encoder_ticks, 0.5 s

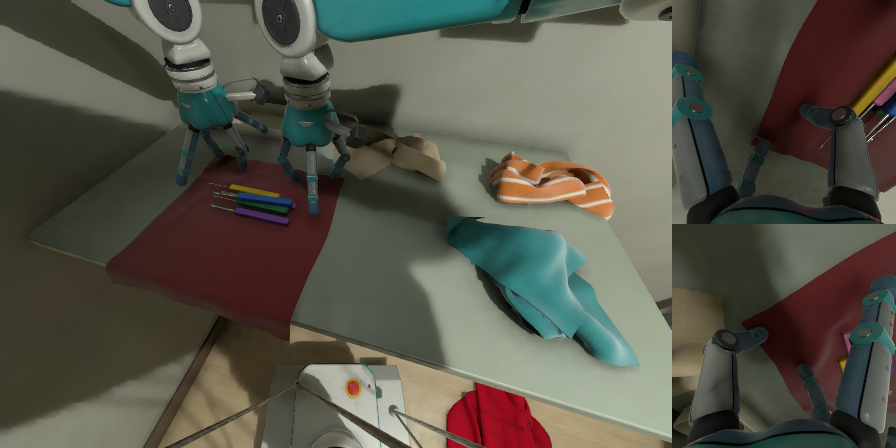R joints 71 2 -75 53 70 -78 -28, 469 38 793, 0 0 -100, -4 100 0, 51, tips 0 -32 123, 96 0 109, 0 32 123, -96 0 109. L joints 86 35 -115 73 -75 50 -74, 518 205 793, 0 0 -100, -55 -84 0, 51, tips 0 32 123, 96 0 108, 0 -32 124, -96 0 109. Torso joints 469. Base. Head 0 52. Camera 152 0 1054, 61 0 -79, 0 -100 0
2856,2074,1190,2648,2846,1164,1726,51,0,-32,123,96,0,109,0,32,123,-96,0,109,3025,2448,743,2880,1199,2614,1201,51,0,32,123,96,0,108,0,-32,124,-96,0,109,469,0,0,2048,2048,2640

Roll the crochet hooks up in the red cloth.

2846,2069,1186,2635,2841,1174,1718,68,0,-41,123,96,0,109,0,41,123,-96,0,109,3009,2439,744,2860,1197,2609,1193,68,0,41,123,97,0,108,0,-40,123,-96,0,109,469,0,0,2048,2047,2640
